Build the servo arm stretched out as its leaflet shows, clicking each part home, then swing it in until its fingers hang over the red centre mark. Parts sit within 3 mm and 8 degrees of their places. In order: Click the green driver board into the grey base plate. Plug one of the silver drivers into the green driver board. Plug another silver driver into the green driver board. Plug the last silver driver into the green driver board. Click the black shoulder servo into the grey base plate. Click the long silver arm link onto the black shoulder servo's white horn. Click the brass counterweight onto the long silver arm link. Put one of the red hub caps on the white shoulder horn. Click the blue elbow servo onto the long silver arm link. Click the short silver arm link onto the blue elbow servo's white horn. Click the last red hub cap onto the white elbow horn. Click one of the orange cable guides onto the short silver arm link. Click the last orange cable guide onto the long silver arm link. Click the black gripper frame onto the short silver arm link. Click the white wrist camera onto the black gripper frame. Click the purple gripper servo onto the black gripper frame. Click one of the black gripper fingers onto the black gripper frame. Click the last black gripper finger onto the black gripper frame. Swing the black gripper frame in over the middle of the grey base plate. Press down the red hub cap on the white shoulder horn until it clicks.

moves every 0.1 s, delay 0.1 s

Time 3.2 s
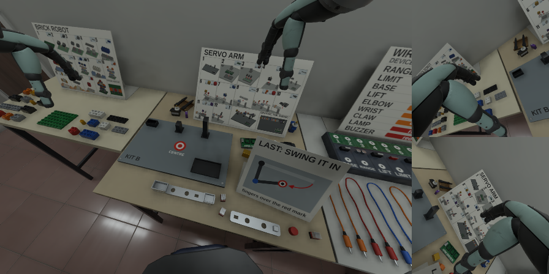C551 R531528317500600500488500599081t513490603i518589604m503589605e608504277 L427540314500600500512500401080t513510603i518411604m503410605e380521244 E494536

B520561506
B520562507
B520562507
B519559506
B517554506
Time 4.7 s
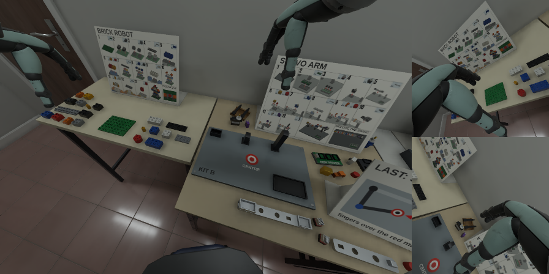C551 R532528317500600500488500599081t513490603i518589604m503589605e605505278 L427539314500600500512500401080t513510603i518411604m503410605e376521245 E494536

L498499499
hold
hold
hold
E486501
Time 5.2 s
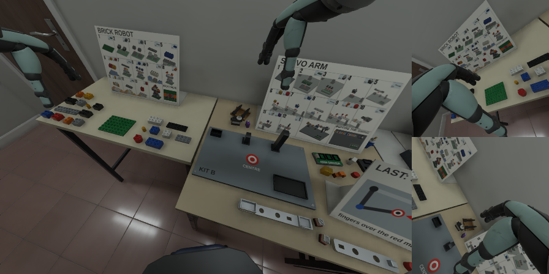C551 R532528317500600500488500599081t513490603i518589604m503589605e605505278 L427540314500600500512500401080t513510603i518411604m503410605e377521244 E494536

E459504
E425508
E397511
E382512
E384512
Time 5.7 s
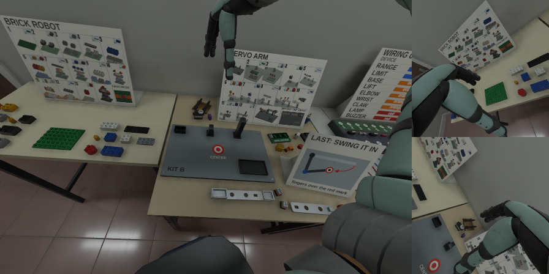C551 R502528322500600500457500590081t513490603i518589604m503589605e584504309 L404539287500600500543500410080t513510603i518411604m503410605e378521204 E475538

E404510
E438507
hold
hold
hold
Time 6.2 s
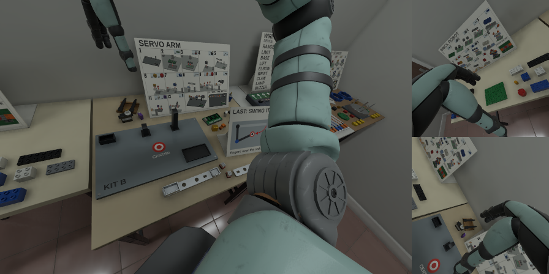C549 R465528316500600500425500566081t513490603i518589604m503589605e546505336 L389540244500600500575500434080t513510603i518411604m503410605e398521158 E451541

hold
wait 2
R510508508499508501500t500501501i500499501m500498500
R519518517498518502500t500507501i500493501m500493500
R525523522497525504500i500492501m500499500
R527525524496529505500t500511502i500493501m500495500
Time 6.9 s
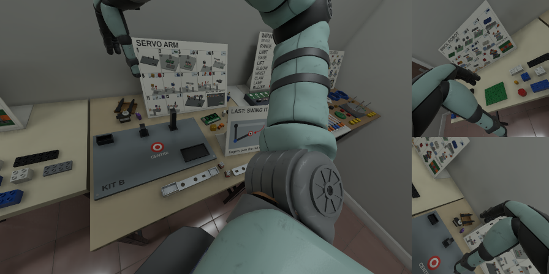C549 R468533319498600498434500575081t513492604i518585605m503587605e549507337 L389540243500600500576500435080t513510603i518411604m503410605e399521158 E451541

R526525524494530506500t500503500i500505499m500498500
R524524522492530506500t500503500i500505498m500495500
R523522520491531506500i500505498m500495500
R522521520491530505500i500502499
R521520519490530504500
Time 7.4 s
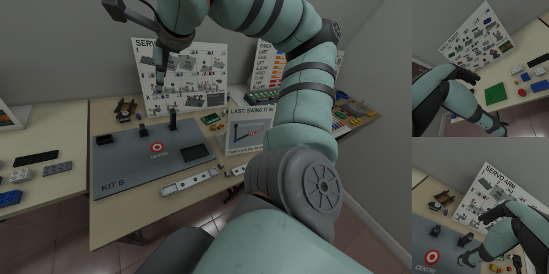C549 R481547332483598490485508599068t513500605i517580607m503581605e561514338 L389540243500600500576500435080t513510603i518411604m503410605e398521158 E451541

R521519518489530503500i500503498
R520519518489530501500t500505500i500504499m500498500
R519520518489529500500t501521500i500494501m500493500
R519520518489529499500t500499500i500503498m500501500
R519519517489529497500i500504498m500502500
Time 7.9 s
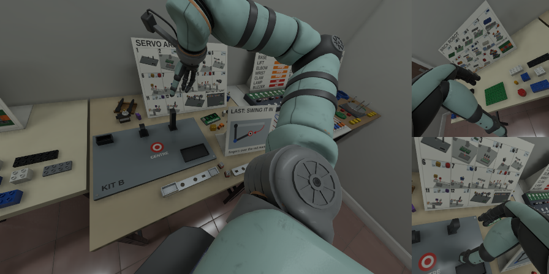C549 R491559343471594482540529587058t513507605i517578607m504576605e568519337 L389540243500600500576500435080t513510603i518411604m503410605e398521158 E451541

R519518517490530495500i501507498
R519519517491530493500i501505498
R519519516492529492500i500504498
R518519516493529490500i500504498
R518519516495529489500t500512500i499500500m500496500
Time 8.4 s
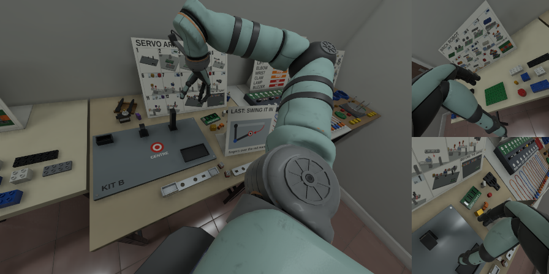C549 R501570353470594482583535544065t513501605i518579607m503578605e568523339 L389540243500600500576500435080t513510603i518411604m503410605e398521158 E451541

R518519517496529489500t501527498i500490501m500491499
R518520517497529488500t502536494i500482501m500488499
R518520516499529488500t500488499i501505497m500505500
R518521517500530488500t499476501i501514497
R519522518501530488500i501514497
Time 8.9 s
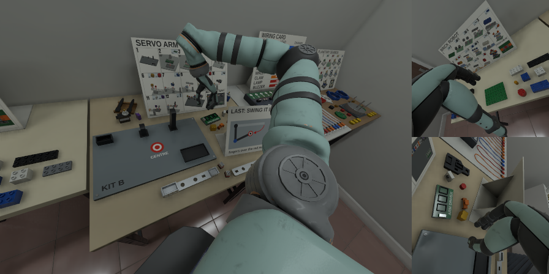C549 R511582363482598488598516488030t514526603i517566609m503570605e562526342 L389540243500600500576500435080t513510603i518411604m503410605e398521158 E451541

R520524518502530489500i500504498m500503500
R520525519503529491500
R521526519503527492500
R520526518503525494500
R515522513502519497500
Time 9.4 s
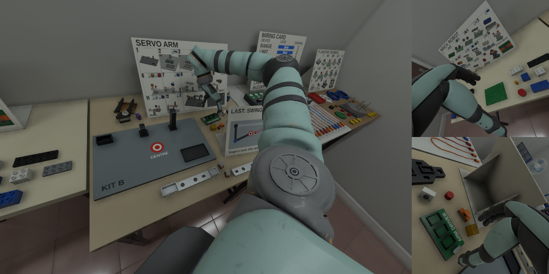C549 R523597375498600496577499436066t512501604i518578605m503579605e558535345 L389540243500600500576500435080t513510603i518411604m503410605e399521157 E451541

R510517508501513499500
R505508503501506499500
hold
R500498498501500500500
hold
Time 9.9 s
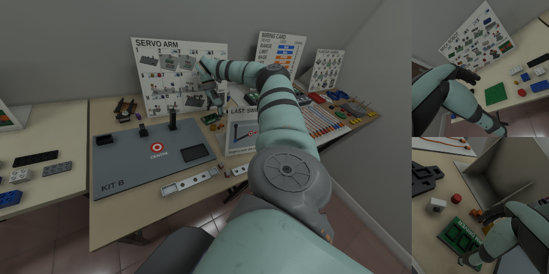C549 R527605379501600498562498421066t512500604i518578605m503579605e556540346 L389540243500600500576500435080t513510603i518411604m503410605e398521157 E451541

hold
hold
hold
R500497498
R500496498
hold
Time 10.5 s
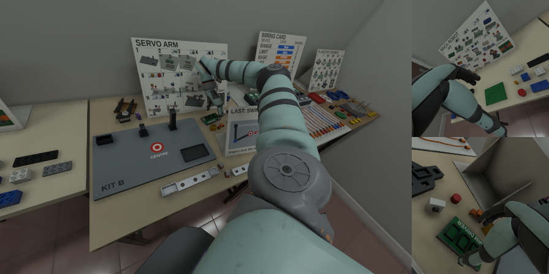C549 R527605379501600499562498421066t512500604i518578605m503579605e557540346 L389540243500600500576500435080t513510603i518411604m503410605e398521157 E451541

hold
hold
R499509499
R498518500
R499517500
R500511499e494504501
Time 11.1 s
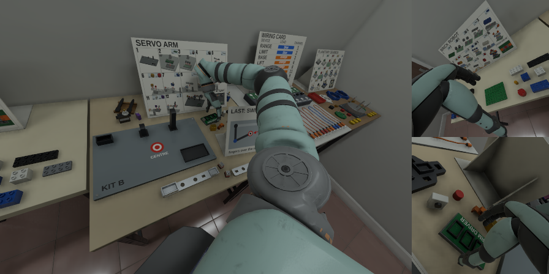C549 R527609380501600498562498421066t512500604i518578605m503579605e555542346 L389540243500600500576500435080t513510603i518411604m503410605e398521158 E451541

R500504498
R500500498
hold
Rt500503500i500496500m500497500
Rt500506500i500494500m500495500
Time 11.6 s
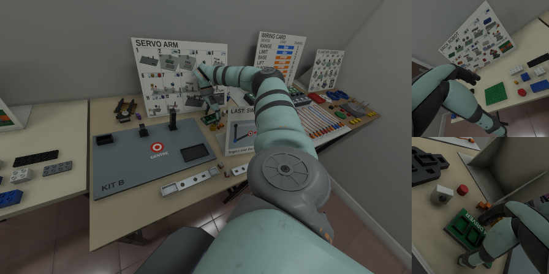C549 R526612380501600499561499421066t513500604i518578605m503579605e554543347 L389540243500600500576500435080t513510603i518411604m503410605e398521158 E451541

Ri500494500
Rt500506500i500494500m500495500
Rt500506500i500494500m500495500
Rt500506500i500494500m500495500
Rt500507500i500495500m500495500
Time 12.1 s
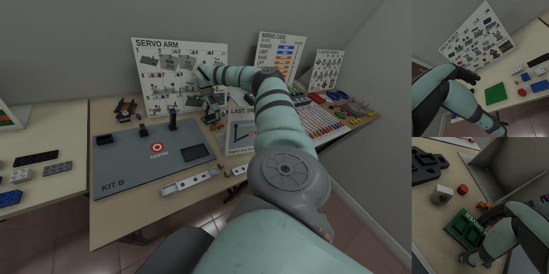C549 R526612380501600499562499421055t513503604i518570605m504573605e554543347 L389540243500600500576500435080t513510603i518411604m503410605e398521158 E451541

Ri500495500m500495500
Rt500507500i500500501m500495500
Rt500502500i500501500m500495500
Rm500495500
Rt500505501i500497500m500499500
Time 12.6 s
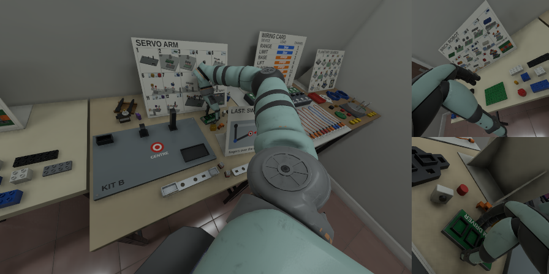C549 R526612380501600499562498421048t513506604i518566605m504566605e554543347 L389540243500600500576500435080t513510603i518411604m503410605e399521158 E451541

R501499499t500511500i500493499m500499499
R501497500t500516499i500491499m500497499
R501493499
R501489499t501514499
R501487499m500496499
R500487498
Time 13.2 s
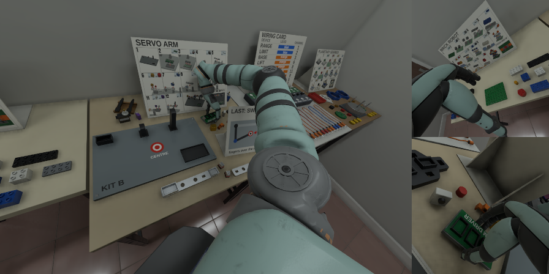C549 R527610380501600499562498421046t512508604i518565605m504566605e555542346 L389540243500600500576500435080t513510603i518411604m503410605e399521157 E451541

R500490498
hold
hold
hold
R498486492500501500500
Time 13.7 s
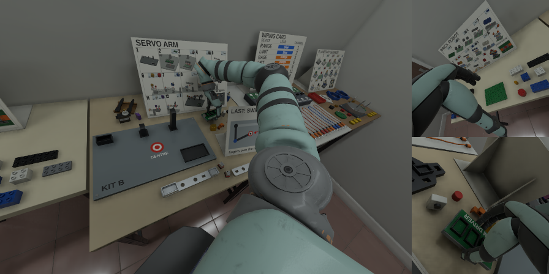C549 R527606380501600499562498421046t513507604i518565605m504566605e555540346 L389540243500600500576500435080t513510603i518411604m503410605e398521157 E451541

R495476483500502500500
R491476468500504500500
R487481454500505500500
R485487447500506500500
R484492446500506500500
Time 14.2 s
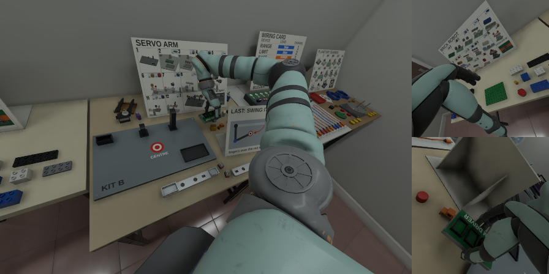C549 R522597364501600500557499418046t513507604i518565605m504566605e563535344 L389540243500600500576500435080t513510603i518411604m503410605e398521157 E451541

R484497446499506500500
R484500446499507500500
R484503446499506501500
R485506449498505501500
R488509459498505500500
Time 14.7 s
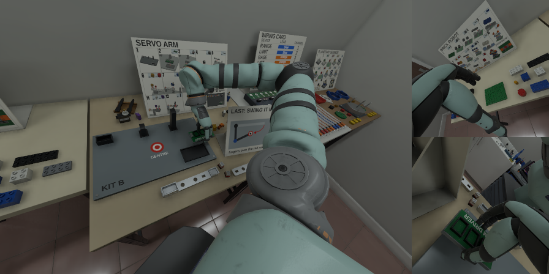C549 R513598335502600501548500412046t513508604i518565605m504566605e568535342 L389540243500600500576500435080t513510603i518411604m503410605e398521158 E451541

R492512470
R496514483499502501500
R499513494
R500507498
hold
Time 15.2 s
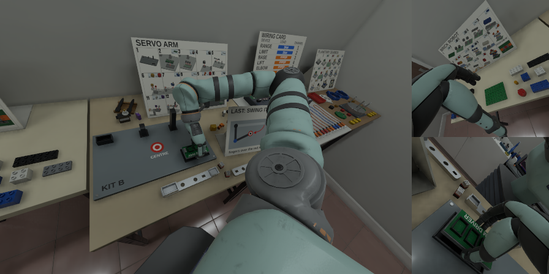C549 R510605324502600500544499410046t513508604i518565605m504566605e566539343 L389540243500600500576500435080t513510603i518411604m503410605e398521158 E451541

hold
hold
R501500500t502514499i499491499m500496500
R500501501
R500501501
R501502500
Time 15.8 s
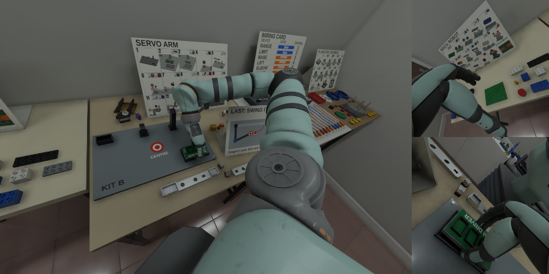C549 R510606324501600499544499410046t513508605i517565606m503566605e565540344 L389540243500600500576500435080t513510603i518411604m503410605e398521158 E451541

R501502499
R500501499
hold
hold
Rt500510499i500493499m500497499
Rt500503500i500498500m500499500
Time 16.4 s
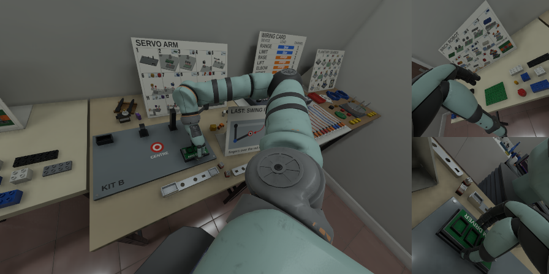C549 R510607325501600499544499410046t514508605i517565606m503566605e565541344 L389540243500600500576500435080t513510603i518411604m503410605e398521158 E451541

Rt500499500i500501500m500501500
Rt500499500
R501499499t500499500i500502500m500502500
Rt500498500i500503500m500503500
Rt500495500i500507500m500507500
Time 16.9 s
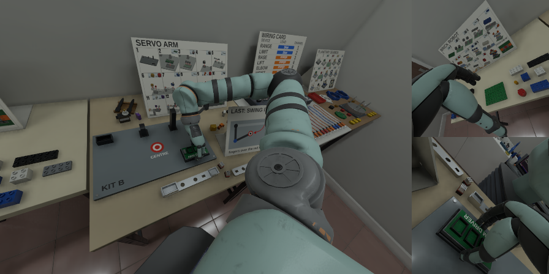C549 R510607324501600499544499410050t513505604i517567606m503568605e565541344 L389540243500600500576500435080t513510603i518411604m503410605e398521158 E451541

Ri500508500m500508500
Rt499498500
Rt499501500
R500498499
R500494499
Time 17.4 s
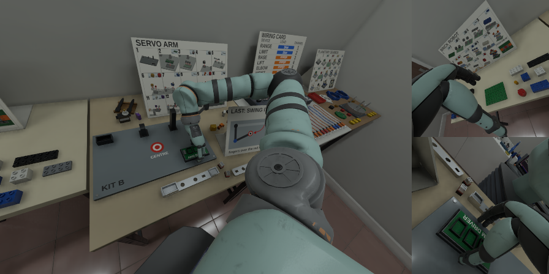C549 R510607324501600500544499410062t513502604i518576606m503576605e565541344 L389540243500600500576500435080t513510603i518411604m503410605e398521158 E451541

R501490499
R501490499
R501492499t500503500i500499500m500497500
R501495501t500508500i500493500m500492500
R501497502t500512500i500489500m500488500
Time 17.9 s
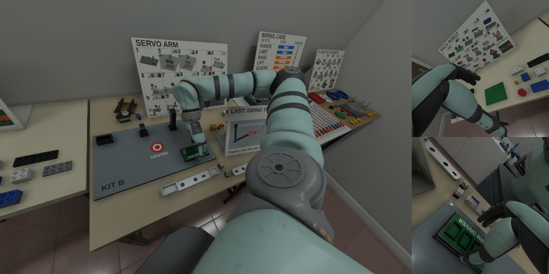C549 R510603325501600500544499410058t513504605i518575606m503574605e566539343 L389540243500600500576500435080t513510603i518411604m503410605e398521158 E451541

R501499502t500512500i500490500m500488500
R501499502t500511500i500489500m500488500
R501499502t500510500i500487500m500488500
R501498503t500510500i500488500m500494500
R501498503t500508500m500494500
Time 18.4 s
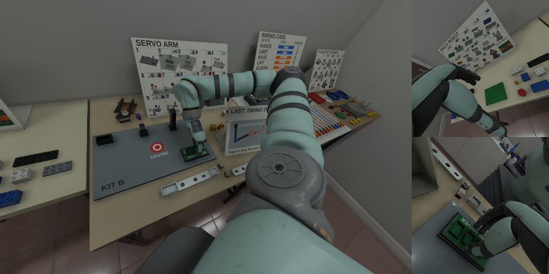C549 R510603326501600499544499410023t513520605i518557606m503556606e566539343 L389540243500600500576500435080t513510603i518411604m503410605e398521158 E451541

R501499502t500504500
R501501501t500500499i500498499m500499499
R501503500t500505499i500496499m500498499
R501504499t500502500i501500500m500499500
R500503499i500501500
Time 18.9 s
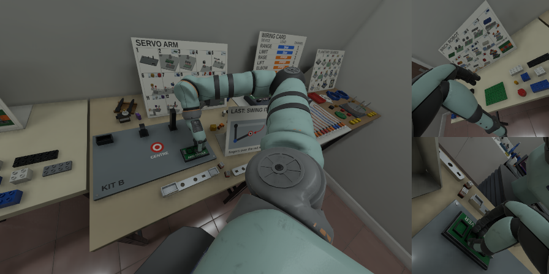C549 R511604327501600499544499410011t513527604i518549605m503552605e566539343 L389540243500600500576500435080t513510603i518411604m503410605e398521158 E451541

R500503499
R501504500i500503501
Rm500501501
R500503500i500504501
R500500500
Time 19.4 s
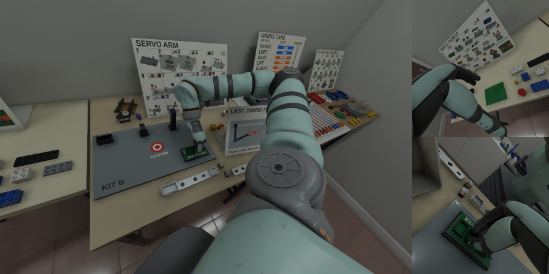C549 R510605328502600499544499410010t513528605i518549605m503550605e566540344 L389540243500600500576500435080t513510603i518411604m503410605e398521158 E451541

R501496500i500505501
R501491499i500504501m500501501
R501488499i500500501
R501492499i500498500
hold
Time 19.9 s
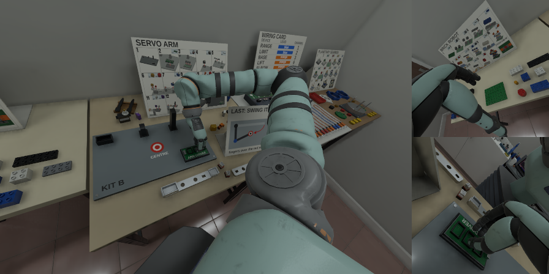C549 R511602327501600500544499410012t513528605i518553606m503552606e567538343 L389540243500600500576500435080t513510603i518411604m503410605e398521158 E451541

Rm500499499
hold
R500498499
hold
R501493501500503500500
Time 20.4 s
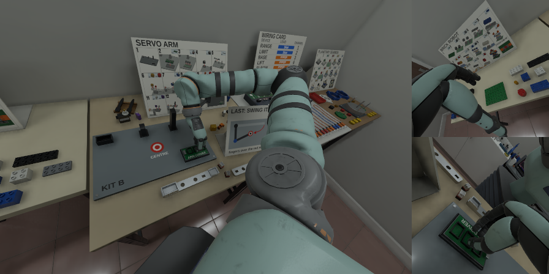C549 R511601327501600500544499410011t513528605i518551606m504551605e566538343 L389540243500600500576500435080t513510603i518411604m503410605e398521158 E451541

R502482506500510500500
R502475513500518500500
R503474519500524500500
R504476523500528500500
R504478523500530500500
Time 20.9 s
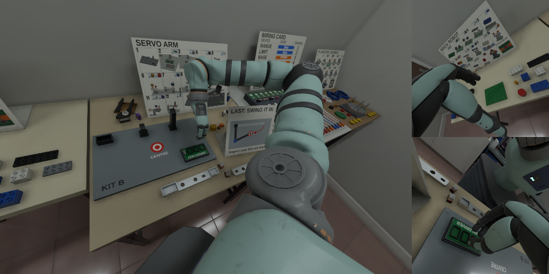C549 R511591334501600499514499401011t513528605i518551606m504551605e572533340 L389540243500600500576500435080t513510603i518411604m503410605e398521158 E451541

R503479522500530501500
R503481521501530501500
R503482520501530500500
R503482520500530500500
R504482521500530500500
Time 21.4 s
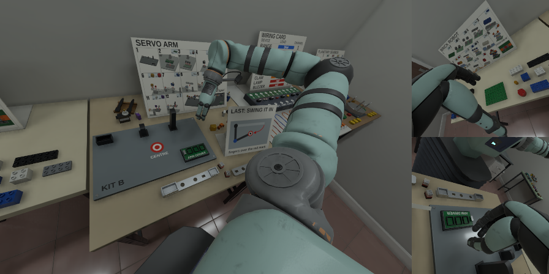C549 R512581347500600499457499410011t513528605i518551606m504551605e580527333 L389540243500600500576500435080t513510603i518411604m503410605e398521158 E451541

R504482521501529500500
R503481522501529500500
R503481523501530501500
R504481524501528501500
R504480524500526500500
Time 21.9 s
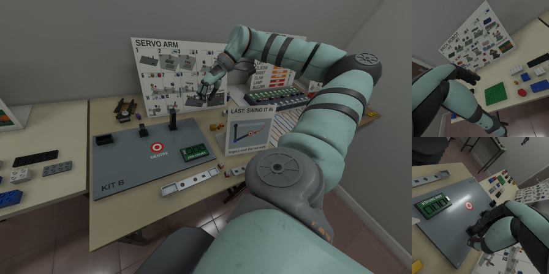C549 R514571360500600500415499448011t513528605i518551606m504551605e586521327 L389540243500600500576500435080t513510603i518411604m503410605e398521158 E451541

R503483520500521500500
R502487515501514500500
R502491510501509500500
R501495503
hold
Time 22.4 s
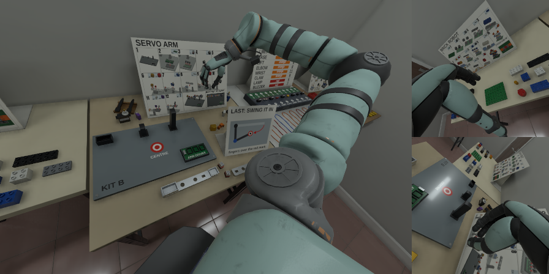C549 R515564370500600500403500476011t513528605i518551606m504551605e587520325 L389540243500600500576500435080t513510603i518411604m503410605e398521158 E451541

hold
B500503500
B501513500
B503526500
B505538500
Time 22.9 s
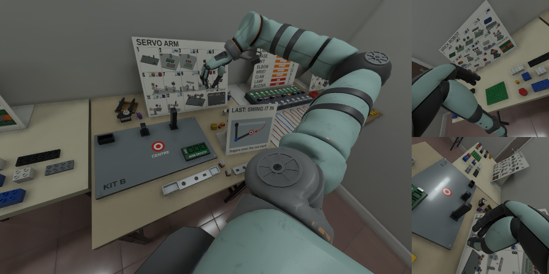C550 R514565369499600499403499476011t513528605i518551606m504551605e587519325 L388539243500600499576500435080t513510603i518411604m503410605e398521157 E451541

B505549501
B506556501
B507559501
B506559500
B506555500
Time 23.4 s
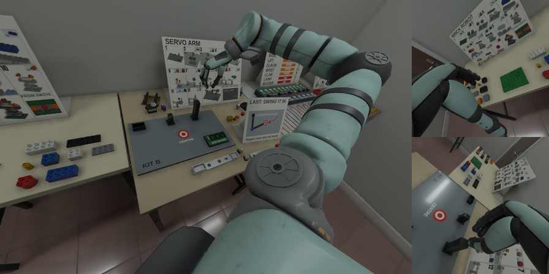C549 R515564370500600500403500476011t513528605i518551606m504551605e590520328 L389540243500600500576500435080t513510603i518411604m503410605e401521160 E451541

B506549501
B504540501
B503528500
R504500502 B502514500
hold
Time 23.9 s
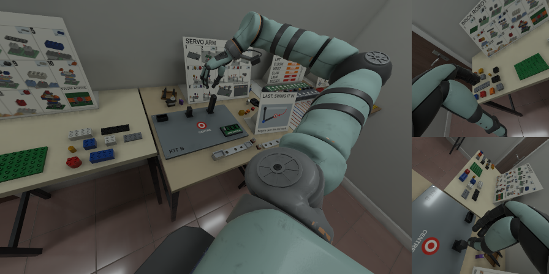C549 R515564370500600500403500476011t513528605i518551606m504551605e589520327 L389540243501600500576500435080t513510603i518411604m503410605e400521160 E451541

hold
hold
hold
hold
hold
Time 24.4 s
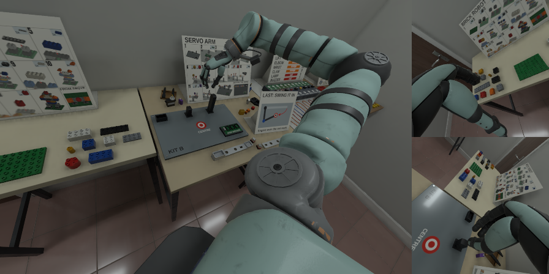C549 R515564370500600500403500476011t513528605i518551606m504551605e587520325 L389540243500600500576500435080t513510603i518411604m503410605e398521157 E451541

hold
hold
hold
Rt500495501i500506501m500497498
Rt499483502i498518502m501488487
